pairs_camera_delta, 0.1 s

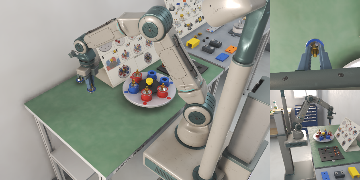R -212 -24 1197, 0 77 64, 44 -58 69, 15. Base. Camera 885, 0 -76 -64

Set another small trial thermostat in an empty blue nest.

position x=+56 y=-35 z=+11 rotation rx=+0.0 ry=+0.3 rz=-0.2 grip=-15 | base forward=+0 left=+0 turn_left=+0.0
